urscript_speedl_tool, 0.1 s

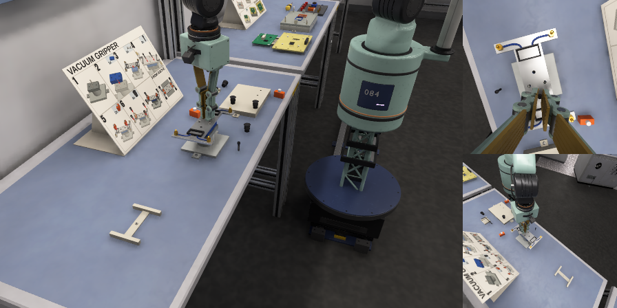R -75 574 1007, 0 100 1, -74 -1 67, 7. Base. Camera 682, 0 59 81, 100 0 0

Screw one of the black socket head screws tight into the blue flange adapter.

speedl(in_tool([0.000, 0.000, 0.000, 0.00, 0.00, 0.00]), a=5)
rq_move(222)
set_base([0.000, 0.000, 0.00])
